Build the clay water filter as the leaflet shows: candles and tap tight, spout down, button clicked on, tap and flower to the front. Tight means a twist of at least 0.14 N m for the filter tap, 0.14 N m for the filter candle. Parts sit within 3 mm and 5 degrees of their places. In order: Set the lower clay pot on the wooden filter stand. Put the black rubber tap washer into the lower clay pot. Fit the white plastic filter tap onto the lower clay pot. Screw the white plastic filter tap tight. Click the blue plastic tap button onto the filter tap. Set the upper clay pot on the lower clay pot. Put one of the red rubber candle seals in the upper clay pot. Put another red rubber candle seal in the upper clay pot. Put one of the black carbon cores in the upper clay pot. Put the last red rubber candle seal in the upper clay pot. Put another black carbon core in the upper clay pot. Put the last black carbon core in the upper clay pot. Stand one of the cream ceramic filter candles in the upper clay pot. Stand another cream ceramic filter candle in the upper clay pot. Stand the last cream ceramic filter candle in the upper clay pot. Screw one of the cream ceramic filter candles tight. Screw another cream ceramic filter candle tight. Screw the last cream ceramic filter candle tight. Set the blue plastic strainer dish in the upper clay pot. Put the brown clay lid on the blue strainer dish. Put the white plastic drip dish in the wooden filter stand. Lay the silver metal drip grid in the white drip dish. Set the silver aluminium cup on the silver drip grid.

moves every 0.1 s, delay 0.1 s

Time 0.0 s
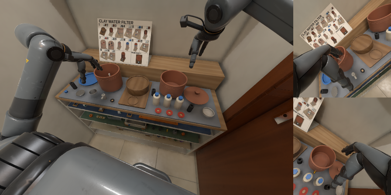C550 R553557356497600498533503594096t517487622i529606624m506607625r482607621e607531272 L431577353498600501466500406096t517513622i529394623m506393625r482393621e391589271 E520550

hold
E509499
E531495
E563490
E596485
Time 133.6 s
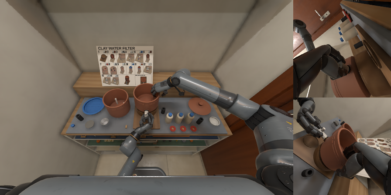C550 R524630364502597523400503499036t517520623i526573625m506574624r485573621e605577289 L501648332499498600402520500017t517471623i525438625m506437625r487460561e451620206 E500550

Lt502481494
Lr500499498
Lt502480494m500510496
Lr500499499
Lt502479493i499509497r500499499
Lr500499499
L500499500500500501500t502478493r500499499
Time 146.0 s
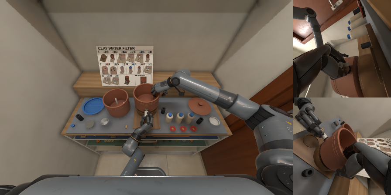C550 R523630365502597523400503499036t517520623i526573625m506574624r485573621e604577289 L502648332499498600411546500017t517472623i525439625m506438624r487460563e454620208 E500550

hold
Lt502482495r500500497
Lt502480494i499512496m500510496r500500497
Lt503478493i499513496m500511495
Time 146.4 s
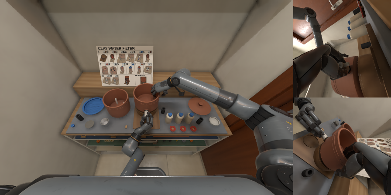C550 R523630365502597523400503499036t517520623i526573625m506574624r485573621e604577289 L502648332499498600411546500017t517472623i525439625m506439625r487459560e454620208 E500550

Lr500499498
Lr500499498
Li499513495
hold
Lr500499499
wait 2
L499500500500499503500
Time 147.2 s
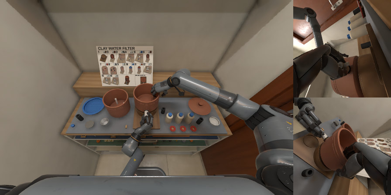C550 R523630365502597523400503499036t517520623i526573625m506574624r485573621e604577289 L502648332499498600411546500017t517472623i525439625m506439624r486458556e454620208 E500550

L499500501500499506500
L499500501500500507500
L499500501500500508500
L499501501500500512500
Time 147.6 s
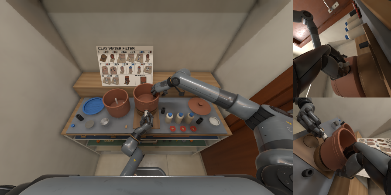C550 R523630365502597523400503499036t517520623i526573625m506574624r485573621e604577289 L502648332499498600407536500017t517472623i525439625m506439624r486458556e453620208 E500550

L499501501500500517500
L499500501500500520500
L499500501500500523500
L499501501500500524500
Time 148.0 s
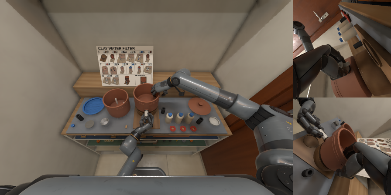C550 R523630365502597523400503499036t517520623i526573625m506574624r485573621e604577289 L501648332499497600400507500016t517472623i525439625m506439624r486458556e449620206 E500550

L498501501500500523500
L498500500500500524500
L499500501500500524500
L499500501500500523500
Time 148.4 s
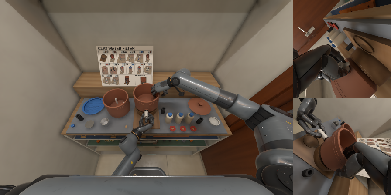C550 R523630365502597523400503499036t517520623i526573625m506574624r485573621e604577289 L501648332500498600404471500016t517472623i525439625m506439624r486458556e440620208 E500550

L499500500500500523500t502478492m500510496
L499500501500500523500e466502529
L499500501500500523500
L499500500500500524500
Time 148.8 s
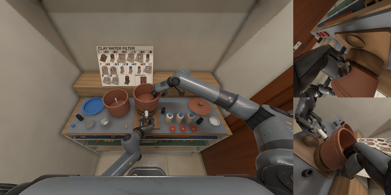C550 R524630365502597523400503499036t517520623i526573625m506574624r485573621e605577289 L500648332501498600421439500016t517472623i525439625m506439624r486458556e426621219 E500550

L499500500500500524500
L499500500500500524500
L499500500500500523500
L499500500500499523500
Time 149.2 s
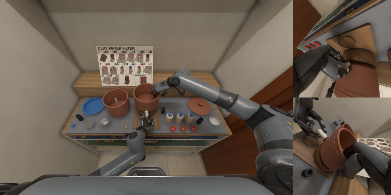C550 R524630365502597523400503499036t517520623i526573625m506574624r485573621e604577289 L500647332502499600448415500016t516472623i525439625m506439624r486458556e422621231 E500550

L499500500500499523500
L499499500500500524500
L499499501500500524500
L499499500500499523500
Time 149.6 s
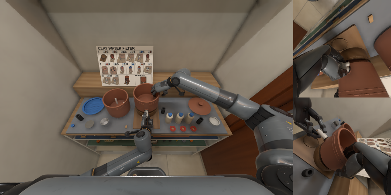C550 R524630365502597523400503499036t517520623i526573625m506574624r485573621e604577289 L499647332502500600482402500016t516472623i525439625m506439624r486458556e427623238 E500550

L499499500500499523500e517503510
L500499500500500523500
L500499500500500523500
L500499500500500523500
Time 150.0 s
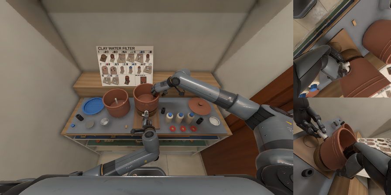C550 R524630365502597523400503499036t517520623i526573625m506574624r485573621e604577289 L499647332502501600518402501016t516472623i525439625m506439624r486458556e433624243 E500550

L500500500500499523500
L500500500501499524500
L500499500501500524500
L500499500500500523500
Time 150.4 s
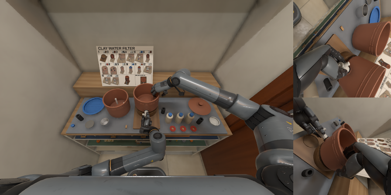C550 R523630365502597523400503499036t517520623i526573625m506574624r485573621e604577289 L499646332501501600552415500016t516472623i525439625m506439624r486458556e439624249 E500550

L500499500500500523500
L500500500500500523500
L500500500500500523500
L500500500500500523500
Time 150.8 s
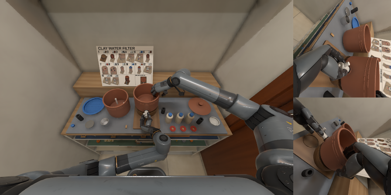C550 R524630365502597523400503499036t517520623i526573625m506574624r485573621e604577289 L499646332500502600579439501016t516472623i525439625m506439624r486458556e444623254 E500550

L500500500500500523500
L500500500500500521500t502480494i499511496m500509497
L500500500500500518500t502482495i499510497m500508497
L500500500500500514500t501484496i499509497m500507498
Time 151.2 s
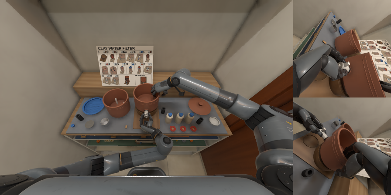C550 R524630365502597523400503499036t517520623i526573625m506574624r485573621e605577289 L500645332500502600594467501017t517472623i525439625m506439625r486458556e447622257 E500550

L501500500500500509500
L500500500500500504500
Lt502483495i499510497m500508497
Lt502484495i499509497m500507497
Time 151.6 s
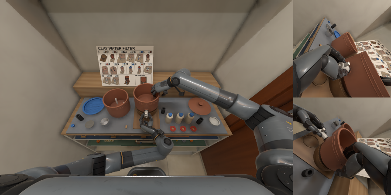C550 R524630365502597523400503499036t517520623i526573625m506574624r485573621e605577289 L500645332499502600597475501018t517473623i525439625m506439625r486458556e448622258 E500550

hold
Lt501488497i499507498m500505498
Lt500496499i500502499m500502499
Lt500501500i500499500m500499500
Lt500501500i500499500m500499500
Lt500502500i500498500m500498500
Lt500502500i500498500m500498500
Lt500505500i501493500m500493500r500501502
Lt500510500i501487500m500487500r500501505
Lt500514500i502484500m500484500r500501505
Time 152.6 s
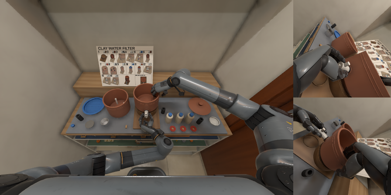C550 R524630365502597523400503499036t517520623i526573625m506574624r485573621e605577289 L500645332499502600597475501032t517479623i526431625m506431625r487458558e448622258 E500550

Lt500517500i502483500m500482500r500501506
Lt500518500i502483499m500483499r500501505
Lt500511500r500501504
Lt500504500i501493500r500500503
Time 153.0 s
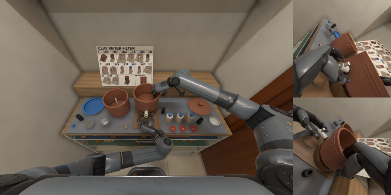C550 R524630365502597523400503499036t517520623i526573625m506574624r485573621e605577289 L500645332499502600597475501072t517499624i528410624m506410624r487460565e448622258 E500550

Lm500498500
hold
L500500500500500496500
L500500500500500491500
L500500500500500488500
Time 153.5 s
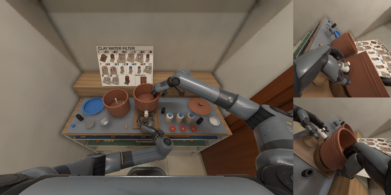C550 R524630364502597523400503499036t517520623i526573625m506574624r485573621e605577289 L500645332500502600596471501075t517499624i528407625m506408624r487460567e448622258 E500550

L500500499500500486500
L500500499500500481500
L499500500500500475500
L499501500500500469500
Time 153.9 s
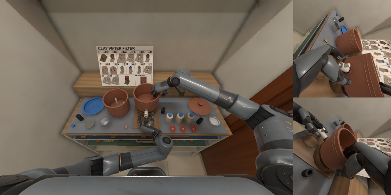C550 R524630365502597523400503499036t517520623i526573625m506574624r485573621e604577289 L500645332500502600584446501075t517499624i528407625m506408624r487460567e445623254 E500550

L500500500500500465500
L499500500500500464500
L499501500500500464500
L500501499500500464500
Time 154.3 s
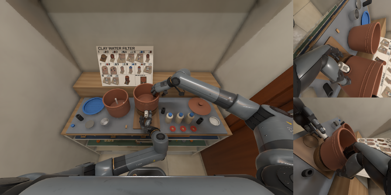C550 R524630365502597523400503499036t517520623i526573625m506574624r485573621e605577289 L499646332501501600545411501075t517499624i528407625m506408624r487460567e437624247 E500550

L500500499500500464500
L500500500500501464500
L500501500500501464500
L500501500500500464500e480496477
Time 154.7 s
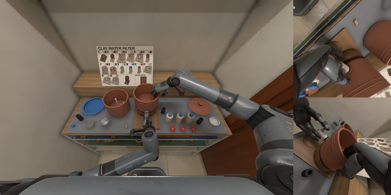C550 R524630365502597523400503499036t517520623i526573625m506574624r485573621e605577289 L499647332501500600491400500075t517499624i528407625m506408624r487460567e428623239 E500550

L500500500500500464500e483495475
L500500499500501464500e486495475
L501501499500501464500e493496471
L501501500501501464500e507498464
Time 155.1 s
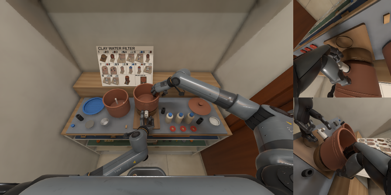C550 R524630365502597523400503499036t517520623i526573625m506574624r485573621e605577289 L500647332500499600439421500075t517499624i528407625m506408624r487460567e423621227 E500550

L501501500501501464500e528500455
L502502499500501464500
L501502499500500465500
L500501499500500468500
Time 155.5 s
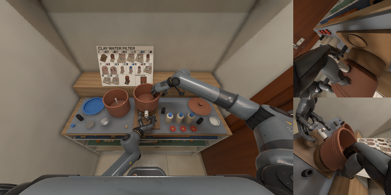C550 R524630365502597523400503499036t517520623i526573625m506574624r485573621e605577289 L501648332500499600406466500075t517499624i528407625m506408624r487460567e441620208 E500550

L499501500501500472500
L499500501501500479500
L500500500500500486500
L500500500500500493500
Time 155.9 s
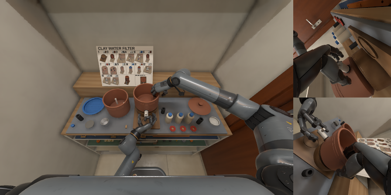C550 R524630364502597523400503499036t517520623i526573625m506574624r485573621e605577289 L501648332500498600400504500075t517499624i528407625m506408624r487460567e450620205 E500550

hold
hold
Lt500497500i500502500m500503500
Lt500495500i500504500m500505500
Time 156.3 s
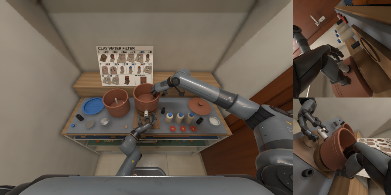C550 R524630365502597523400503499036t517520623i526573625m506574624r485573621e604577289 L501648332500498600400508500074t517498624i528408625m506408624r487460567e451620206 E500550

Lt500495500m500505500
Lt500495500i500504500m500505500
Lt500495500i500504500m500505500
Li500504500m500505500
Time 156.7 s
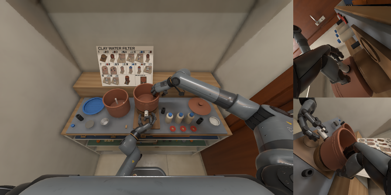C550 R524630365502597523400503499036t517520623i526573625m506574624r485573621e605577289 L501648332500498600400508500062t517492624i527413625m506415624r487460567e451620206 E500550

Lt500496500i500504500m500505500
Lt500496500i500504500m500505500
Lt500496500i500504500m500505500
Lt500496500i500505500m500505500
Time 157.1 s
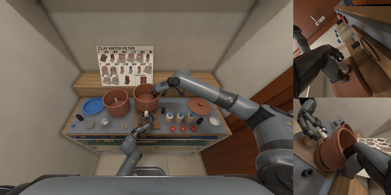C550 R524630365502597523400503499036t517520623i526573625m506574624r485573621e605577289 L501648332500498600400508500052t517488624i527418625m506421624r487460567e451620206 E500550

Lt500496500i500505500m500505500
Lt500496500i500505500m500505500
Lt500496500i500505500m500505500
Lt500496500i500505500m500505500
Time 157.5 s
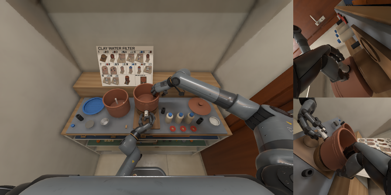C550 R524630365502597523400503499036t517520623i526573625m506574624r485573621e605577289 L501648332500498600400508500041t517483624i526424625m506427624r487460567e451620206 E500550

Lt500496500i499505500m500505500
Lt500496500i499506500m500505500
Lt500496500i499506500m500505500
Lt500496500i499506500m500505500
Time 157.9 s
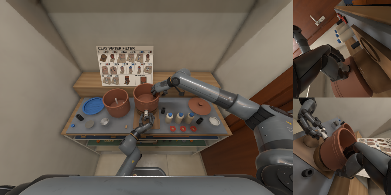C550 R524630365502597523400503499036t517520623i526573625m506574624r485573621e605577289 L501648332500498600400508500030t517479624i526431625m506433624r487460567e451620206 E500550

Lt500496500i499506500m500505500
Lt500495500i499506500m500505500
Lt500495500i499506500m500501500
Lt500495500i499506500m500499500
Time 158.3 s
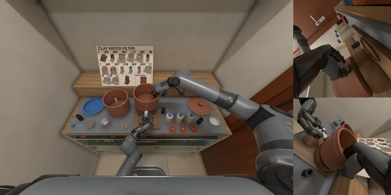C550 R524630365502597523400503499036t517520623i526573625m506574624r485573621e604577289 L501648332500498600400508500021t517474624i525437625m506437625r487460567e451620206 E500550

Lt500495499i500504499m500504499
Lt501484495i499508496m500510496r500500497
Lt502479493i499511495m500512495
Lr500500497
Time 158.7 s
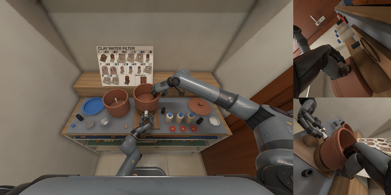C550 R524630364502597523400503499036t517520623i526573625m506574624r485573621e604577289 L501648332500498600400508500018t517472623i525438624m506438624r487459565e451620206 E500550

Lt502479494i499512497m500511496r500500497
Lr500500497
Lr500500497
Lr500500497
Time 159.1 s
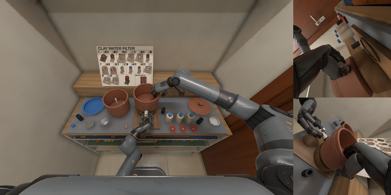C550 R524630365502597523400503499036t517520623i526573625m506574624r485573621e604577289 L501648332500498600400508500017t517472623i525439625m506438625r487459561e451620206 E500550

hold
Lm500511495r500499497
hold
hold
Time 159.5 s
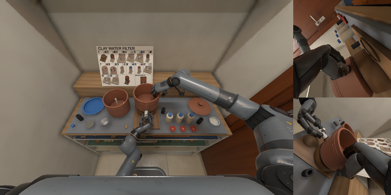C550 R524630365502597523400503499036t517520623i526573625m506574624r485573621e604577289 L501648332500498600400508500017t517472624i525439625m506438625r487459558e451620206 E500550

Lr500499499
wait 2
L500500500500499503500
L500500501500499506500
L499500501500500507500
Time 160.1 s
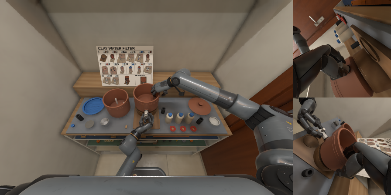C550 R524630365502597523400503499036t517520623i526573625m506574624r485573621e605577289 L501648332499498600400503499017t517473624i525439625m506439625r486458557e451620205 E500550

L499500500500500509500
L499500500500500513500i499511496
L499500500500500517500
L500500500500500520500
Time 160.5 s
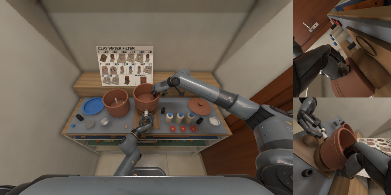C550 R523630365502597523400503499036t517520623i526573625m506574624r485573621e604577289 L501648332500498600401484499017t517472624i525439625m506439625r486458557e446620206 E500550

L500500501500500523500t502477493i499512496
L500500501500500524500t502474491i499513495m500513495
L500499500500500524500t503472489i499514494m500514494e454501536
L500499500500500524500t503470489i499515494
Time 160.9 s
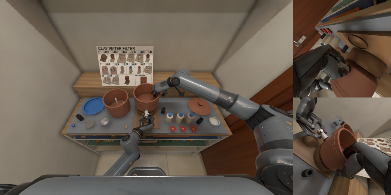C550 R524630365502597523400503499036t517520623i526573625m506574624r485573621e605577289 L500648332500498600414450499017t517472623i525439625m506439625r486458557e429621217 E500550

L499500500500500524500
L499500500500500524500t503471489m500515493
L500500500500500524500
L500499500500500524500
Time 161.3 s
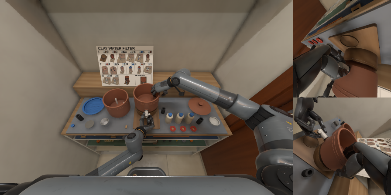C550 R524630365502597523400503499036t517520623i526573625m506574624r485573621e605577289 L500648332501499600438422499016t517472623i525439625m506439625r486458557e420620231 E500550

L500499500500500524500
L500499500500500524500
L500499500500500524500
L500500500500500524500
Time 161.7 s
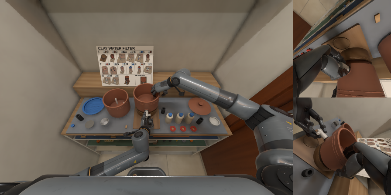C550 R524630364502597523400503499036t517520623i526573625m506574624r485573621e605577289 L499647332502499600471404500016t517472623i525439625m506439625r486458557e423621240 E500550

L500500500500500524500
L500499500500499524500
L500499500500499524500
L500500500500500524500t502478493i499512496m500512495r500499499
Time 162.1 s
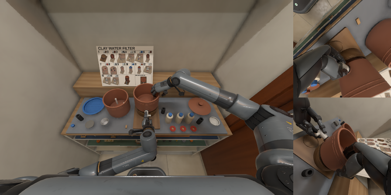C550 R524630364502597523400503499036t517520623i526573625m506574624r485573621e605577289 L499647332502500600508400500016t517472623i525439625m506439625r486458557e429622246 E500550

L500500500500500524500t502477492
L500499500500499524500t502474491i499514495m500513494
L500499500500499524500t502471489i499515494m500515493
L500500500500500524500
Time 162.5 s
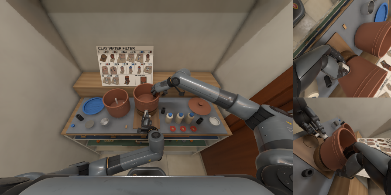C550 R524630364502597523400503499036t517520623i526573625m506574624r485573621e605577289 L499646332501501600544410501016t517472623i525439625m506439625r486457556e436623251 E500550

L500500500500500523500
L501500500500500523500
L501500500500500524500t502474491i499513495m500514494
L501500500500500524500t502473490i499514495m500514493
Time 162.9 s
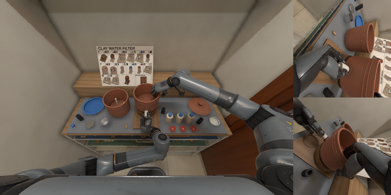C550 R524630365502597523400503499036t517520623i526573625m506574624r485573621e605577289 L499646333501502600574432501016t517472623i525439625m506439625r486457556e442622257 E500550

L500500500500500524500t502471489i499515495m500515493
L500500500500500522500
L500500500500500518500
L500500500500500513500
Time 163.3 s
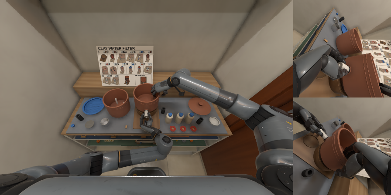C550 R524630365502597523400503499036t517520623i526573625m506574624r485573621e604577289 L500645332500502600592460501016t517472623i525439625m506439625r486457556e446621260 E500550

L500500500500500509500
L501500500500500505500
hold
L500500500
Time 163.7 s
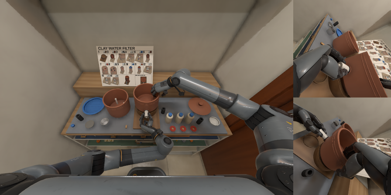C550 R524630365502597523400503499036t517520623i526573625m506574624r485573621e605577289 L500645332500502600595468501016t517472623i525439625m506439625r486457556e447621261 E500550

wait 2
L500500500500500502500
L500500500500500503500
L500500500500500504500
L500500500500500506500
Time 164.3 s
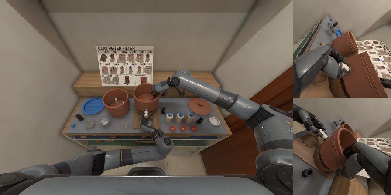C550 R524630365502597523400503499036t517520623i526573625m506574624r485573621e605577289 L500645332499502600596471501016t517472623i525439625m506439625r486457556e447620262 E500550

L500500500500500507500
L500500500500500508500
L500500500500500509500
L500500500500500508500
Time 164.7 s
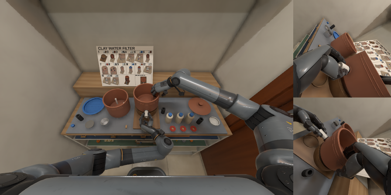C550 R524630365502597523400503499036t517520623i526573625m506574624r485573621e605577289 L500645332499502600598481501016t518472623i525439625m506439625r486457556e448620263 E500550

L500500500500500507500
L500500500500500507500
L500500500500500505500
L500500500500500504500
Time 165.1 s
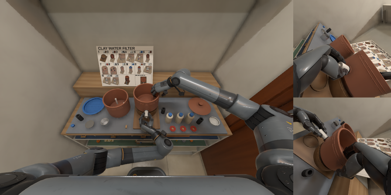C550 R524630365502597523400503499036t517520623i526573625m506574624r485573621e605577289 L500645332499502600600491501016t519472623i525439625m506439625r486457556e449620264 E500550

hold
hold
L500500500500500501500
L500500500500500502500t499472489i499515494
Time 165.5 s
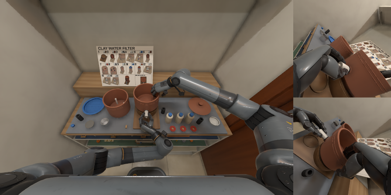C550 R524630365502597523400503499036t517520623i526573625m506574624r485573621e605577289 L500645332499502600600494501016t519472623i525439625m506439625r486457556e449620264 E500550

L500500500500500504500
L500500500500500505500
L500500500500500506500
L500500500500500506500
